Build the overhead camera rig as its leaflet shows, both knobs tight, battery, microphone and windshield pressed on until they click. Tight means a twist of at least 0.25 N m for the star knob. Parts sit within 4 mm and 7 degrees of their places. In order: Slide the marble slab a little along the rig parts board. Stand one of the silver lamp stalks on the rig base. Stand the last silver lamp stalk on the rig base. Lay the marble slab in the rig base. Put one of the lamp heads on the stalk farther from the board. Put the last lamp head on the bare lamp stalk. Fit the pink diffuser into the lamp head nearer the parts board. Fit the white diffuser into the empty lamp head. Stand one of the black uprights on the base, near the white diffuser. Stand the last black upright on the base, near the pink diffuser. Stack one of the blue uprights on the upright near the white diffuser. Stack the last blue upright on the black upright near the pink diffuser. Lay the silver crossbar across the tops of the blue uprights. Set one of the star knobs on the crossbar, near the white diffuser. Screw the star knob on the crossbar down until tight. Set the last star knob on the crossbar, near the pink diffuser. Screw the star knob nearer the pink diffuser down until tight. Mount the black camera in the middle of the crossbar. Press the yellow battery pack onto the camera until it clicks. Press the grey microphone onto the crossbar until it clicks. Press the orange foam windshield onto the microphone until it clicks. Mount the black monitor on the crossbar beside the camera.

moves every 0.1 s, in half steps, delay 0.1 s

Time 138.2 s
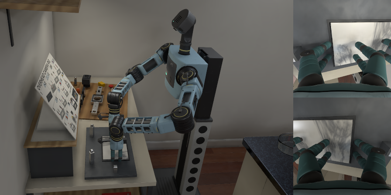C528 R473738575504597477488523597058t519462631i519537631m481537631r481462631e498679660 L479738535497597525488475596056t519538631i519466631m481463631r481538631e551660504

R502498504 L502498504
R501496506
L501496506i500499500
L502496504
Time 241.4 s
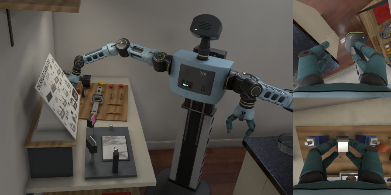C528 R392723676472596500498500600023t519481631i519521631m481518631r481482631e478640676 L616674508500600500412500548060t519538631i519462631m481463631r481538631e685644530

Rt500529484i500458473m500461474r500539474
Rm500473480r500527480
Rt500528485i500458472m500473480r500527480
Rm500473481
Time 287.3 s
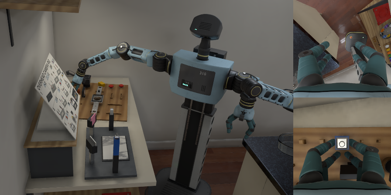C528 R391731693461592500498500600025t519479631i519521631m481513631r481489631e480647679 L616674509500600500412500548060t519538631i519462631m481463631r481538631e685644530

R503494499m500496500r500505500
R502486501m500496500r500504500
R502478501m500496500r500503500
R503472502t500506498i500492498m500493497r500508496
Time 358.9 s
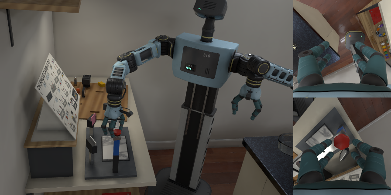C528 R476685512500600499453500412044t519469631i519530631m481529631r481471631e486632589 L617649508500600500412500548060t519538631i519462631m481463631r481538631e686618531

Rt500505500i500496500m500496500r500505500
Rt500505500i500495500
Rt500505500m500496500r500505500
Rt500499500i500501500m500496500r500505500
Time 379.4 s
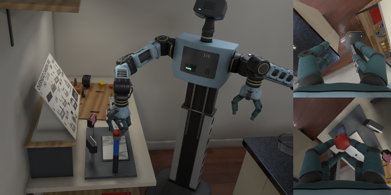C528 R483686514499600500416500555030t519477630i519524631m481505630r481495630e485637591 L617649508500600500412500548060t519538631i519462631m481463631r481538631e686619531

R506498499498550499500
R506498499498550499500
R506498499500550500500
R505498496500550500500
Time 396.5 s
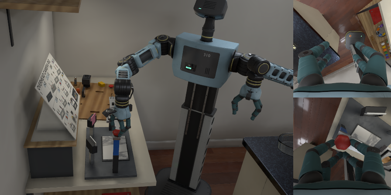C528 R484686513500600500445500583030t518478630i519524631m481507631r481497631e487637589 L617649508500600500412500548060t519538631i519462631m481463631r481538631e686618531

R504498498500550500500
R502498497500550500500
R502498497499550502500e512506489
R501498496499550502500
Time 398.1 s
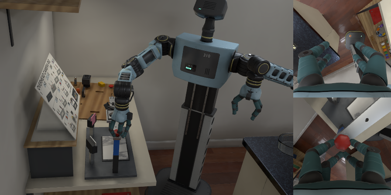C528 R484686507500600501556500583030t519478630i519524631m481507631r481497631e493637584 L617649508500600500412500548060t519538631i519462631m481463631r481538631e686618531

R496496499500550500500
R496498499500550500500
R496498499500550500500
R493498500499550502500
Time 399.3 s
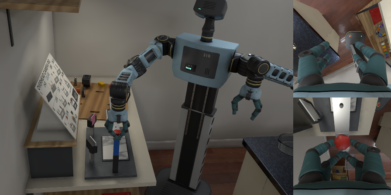C528 R480686505501600500600499509030t519478630i519524631m481507631r481497631e496635581 L617649508500600500412500548060t519538631i519462631m481463631r481538631e686618531

R492496505500550500500
R494496506500550500500
R493496507500550500500
R493496507500550500500
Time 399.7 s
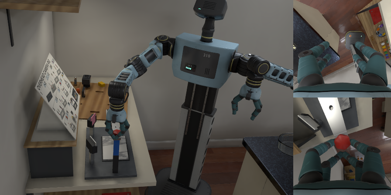C528 R479686505501600500598499479030t519478630i519524631m481507631r481497631e497634580 L617649508500600500412500548060t519538631i519462631m481463631r481538631e686618531

R493496507500550500500
R495496508500550500500e507504497
R495496508500550500500
R495498511500550500500
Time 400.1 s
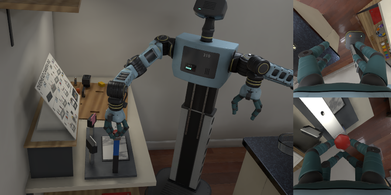C528 R478686506501600500588499452030t519478630i519524631m481507631r481497631e497635580 L617649508500600500412500548060t519538631i519462631m481463631r481538631e686618531

R495498511500550500500
R495498511500550500500
R496496509500546500500
R496496509500544500500
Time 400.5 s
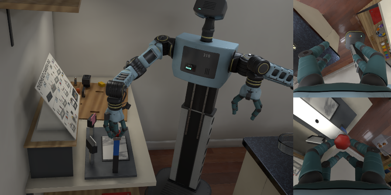C528 R477686507501600500570499429030t519478630i519524631m481507631r481497631e496636581 L617649508500600500412500548060t519538631i519462631m481463631r481538631e686618531

R497496508500534500500
hold
R501498506
Ri501470487
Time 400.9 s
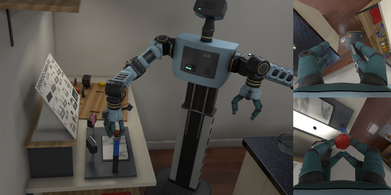C528 R476686507501600500554499416030t519478630i519524631m481507631r481497631e496637582 L617649508500600500412500548060t519538631i519462631m481463631r481538631e686618531

Ri501470487
Ri501470487
Rt500514496i501477491m500480488r500522487
Rt500505499i500492498m500493497r500508497
Rt500499500i500501500m500501500r500499500
Rt500497500i500503500m500503500r500497500
Rt500495500i500505500m500505500r500495500
Rt500484500i500517500m500524500r500474500
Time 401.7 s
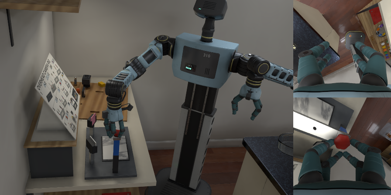C528 R476686507501600500553499415036t519474631i519527631m481509631r481494632e496637582 L617649508500600500412500548060t519538631i519462631m481463631r481538631e686618531

Rt500484500i500513500m500524500r500472500
Rt500492500i500506500r500477499
Rt500503500i500497500
hold
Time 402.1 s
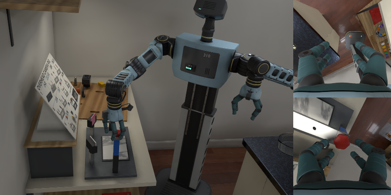C528 R476686507501600500553499415061t519461631i519538631m481532631r481469632e496637582 L617649508500600500412500548060t519538631i519462631m481463631r481538631e686618531

hold
hold
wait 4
R501498503500486500500
R503498502500470500500
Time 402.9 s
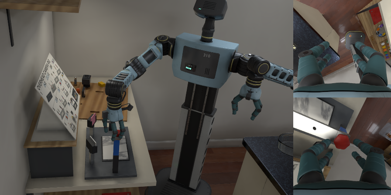C528 R476686507501600500553499415052t519466631i519534631m481534631r481466631e496637582 L617649508500600500412500548060t519538631i519462631m481463631r481538631e686618531

R506498499500448500500
R509498497500428500500
R510498495500410500500
R515498495500396500500
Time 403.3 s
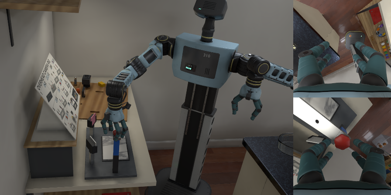C528 R477686506501600500577500436052t519466631i519534631m481534631r481466631e496636581 L617649508500600500412500548060t519538631i519462631m481463631r481538631e686618531

R516500498500388500500
R518498502498384499500
R518498505498382499500
R518498509498382499500
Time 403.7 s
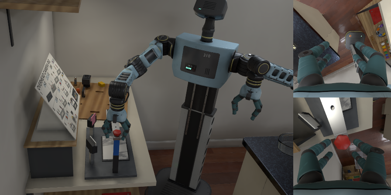C528 R480686505501600501600499496052t519466631i519534631m481534631r481466631e497635580 L617649508500600500412500548060t519538631i519462631m481463631r481538631e686618531

R517500511500382500500
R516500513500382500500
R515500514500382500500e492510509
R513498516500384500500
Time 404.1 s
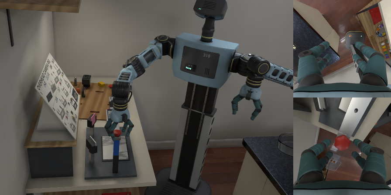C528 R482686507500600501584499554052t519466631i519534631m481534631r481466631e495636582 L617649508500600500412500548060t519538631i519462631m481463631r481538631e686618531

R510498518500384500500
R506498520500384500500
R505500522500382500500
R502500523501382498500
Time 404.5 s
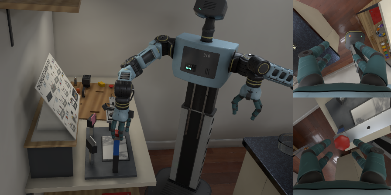C528 R484686509499600501523500597052t519466631i519534631m481534631r481466631e492638585 L617649508500600500412500548060t519538631i519462631m481463631r481538631e686618531

R499500523501382498500
R496498521501384498500
R491500521498384499500
R488498518498384499500e487500513
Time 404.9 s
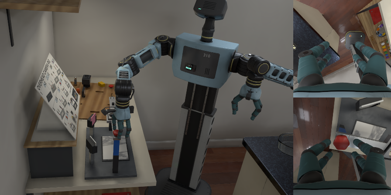C528 R484686512499600501456499590052t519466631i519534631m481534631r481466631e488638588 L617649508500600500412500548060t519538631i519462631m481463631r481538631e686618531

R486500517498382499500
R486500515501382498500
R483500511500382500500
R481498507500384500500
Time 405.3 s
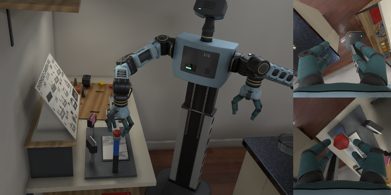C528 R481686515500600500409500541052t519466631i519534631m481534631r481466631e485637591 L617649508500600500412500548060t519538631i519462631m481463631r481538631e686618531

R481498504500384500500
R482498502500384500500
R481500500500382500500
R483498496500384500500
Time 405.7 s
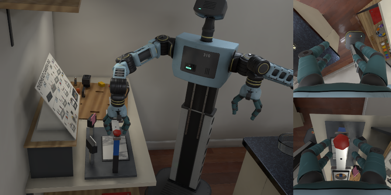C528 R478686515500600500403500474052t519466631i519534631m481534631r481466631e484635591 L617649508500600500412500548060t519538631i519462631m481463631r481538631e686618531

R486500496500392500500
R490498493500404500500
R492498495500424500500
R493498496500444500500
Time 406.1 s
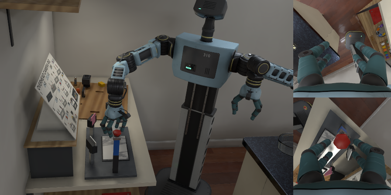C528 R476686513500600500436500423052t519466631i519534631m481534631r481466631e485633590 L617649508500600500412500548060t519538631i519462631m481463631r481538631e686618531

R496500499500466500500
hold
R501498503
hold
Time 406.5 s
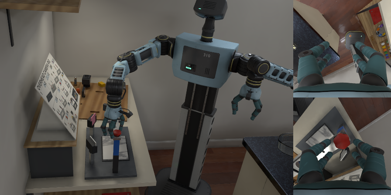C528 R475686512500600500453500412052t519466631i519534631m481534631r481466631e486632589 L617649508500600500412500548060t519538631i519462631m481463631r481538631e686618531

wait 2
R503500502m500499500
R504500501t500507499i500490499m500490499r500510499
Rt500505500i500495500m500495500r500505500
Rt500505500i500495500m500495500r500505500
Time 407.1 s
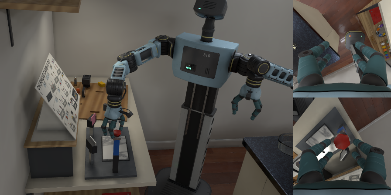C528 R476686512500600500453500412050t519467631i519533631m481532631r481467631e486632588 L617649508500600500412500548060t519538631i519462631m481463631r481538631e686618531

R502498504t500504500i500495500m500496500r500504500
Rt500505500i500495500m500495500r500504500
Rt500505500i500495500r500504500
Rt500505500i500495500m500495500r500504500
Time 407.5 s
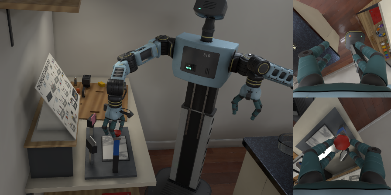C528 R476686512500600500453500412036t519474631i519526631m481526631r481474631e486632588 L617649508500600500412500548060t519538631i519462631m481463631r481538631e686618531

Rt500499500i500500499m500495500r500504500
Rr500504500
Rm500496500r500504500
Rm500496500r500504500
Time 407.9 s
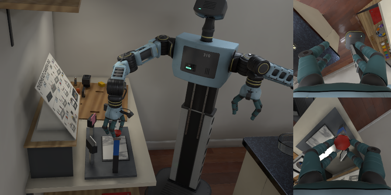C528 R476686512500600500453500412036t519474631i519526631m481521631r481478631e486632588 L617649508500600500412500548060t519538631i519462631m481463631r481538631e686618531

Ri500501500m500496500r500504500
Rm500496500r500504500
Rm500496500r500504500
Rm500496500r500504500
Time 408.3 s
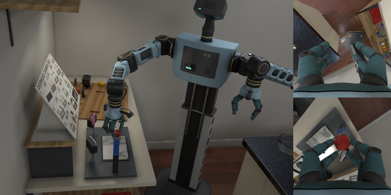C528 R476686512500600500453500412037t519474631i519526631m481516631r481483631e486632588 L617649508500600500412500548060t519538631i519462631m481463631r481538631e686618531

Rm500496500r500498500
Rm500496500
Rm500496500
Rm500496500
Rt500509498i500488497m500489495r500513496
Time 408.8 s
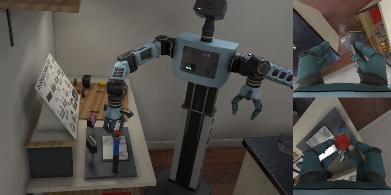C528 R476686512500600500453500412037t519474631i519527631m481511631r481482631e486632588 L617649508500600500412500548060t519538631i519462631m481463631r481538631e686618531

Rt500521492i500470488m500473483r500530485
Rt500499500i500501501m500497501r500503501
Ri500503501r500499503
R499498504498506499500
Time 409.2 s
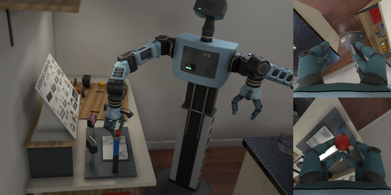C528 R476686512500600500453500412031t519477630i519524630m481502628r481491628e486632588 L617649508500600500412500548060t519538631i519462631m481463631r481538631e686618531

R501498506500518500500m500500501r500503501
R503500507500532500500r500505500
R505498508500540500500m500499500r500505500e502510501
R506498509500546500500t500501500i500498500m500498499r500505499
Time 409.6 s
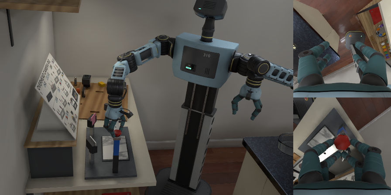C528 R476686512500600500446500416037t519474631i519527631m481505631r481490631e486632589 L617649508500600500412500548060t519538631i519462631m481463631r481538631e686618531

R506498509500548500500t500514496i500478493m500480489r500520489
R506500509500550500500t500526490i500462482m500465474r500534475
R506500509500550500500t500531485i500455472m500459463r500540464
R506498509500548500500i500456473r500539465
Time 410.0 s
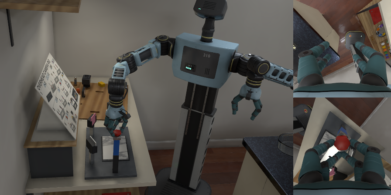C528 R477686513500600500425500434031t519477630i519524631m481504631r481494631e485634590 L617649508500600500412500548060t519538631i519462631m481463631r481538631e686618531

R506498509500548500500t500527488i500458476m500462467r500538469
R507498507498548499500t500521492i500465483m500468476r500531478
R507498507498548499500t500515495i500473489m500475484r500524485
R507498507500548500500t500513497i500477492m500478487r500521488
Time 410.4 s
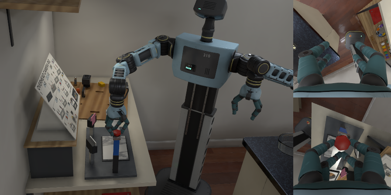C528 R478686514500600500409500458030t519477630i519524630m481503631r481494630e485635591 L617649508500600500412500548060t519538631i519462631m481463631r481538631e686618531

R507498507500550500500
R508498505500550500500m500478487r500521488
R507498504500548500500
R508498503500548500500
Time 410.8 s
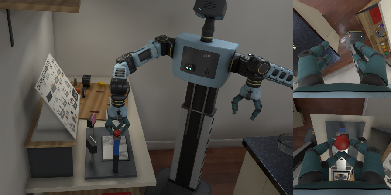C528 R479686514500600500401500486031t519477630i519524631m481504631r481493631e484635591 L617649508500600500412500548060t519538631i519462631m481463631r481538631e686618531

R508498503500548500500
R508500503500550500500
R508500503500548500500
R508500503500548500500
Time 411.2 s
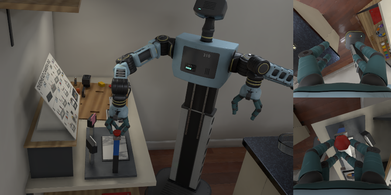C528 R480686514500600500401500514031t519477630i519524631m481504631r481493631e485636591 L617649508500600500412500548060t519538631i519462631m481463631r481538631e686618531

R509498501500548500500
R509498501500548500500
R507498500500548500500
R507498500500550500500
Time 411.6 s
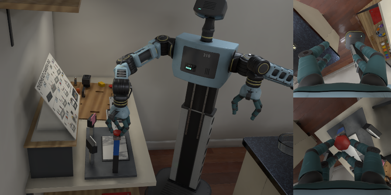C528 R482686514500600500408500538031t519477630i519524631m481504631r481493631e485636590 L617649508500600500412500548060t519538631i519462631m481463631r481538631e686618531

R507498500500550500500
R507498500499550502500e510510492
R507498500499548502500
R507498497500548500500
